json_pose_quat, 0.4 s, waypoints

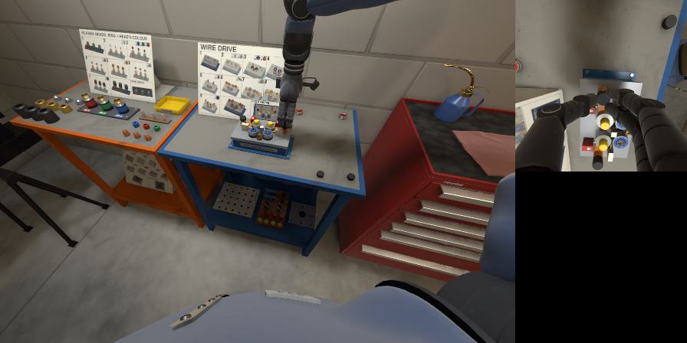R 719 -161 112, 0 0 -100, -95 32 0, 12, tips 0 -17 177, 15 17 178, -15 17 179. Base. Camera 132 -10 535, 63 -4 -77, -7 -100 0
{"arm": {"position": [0.719, -0.161, 0.112], "rotation": [0.002, -0.581, 0.814, 0.001], "gripper": 0.012, "thumb": [0.000, -0.017, 0.177], "index": [0.015, 0.017, 0.178], "middle": [-0.015, 0.017, 0.179]}, "base": [0.000, 0.000, 0.000]}

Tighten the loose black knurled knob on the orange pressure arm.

{"arm": {"position": [0.718, -0.162, 0.109], "rotation": [0.001, -0.212, 0.977, -0.001], "gripper": 0.000, "thumb": [0.000, -0.014, 0.176], "index": [0.015, 0.014, 0.177], "middle": [-0.015, 0.012, 0.177]}}
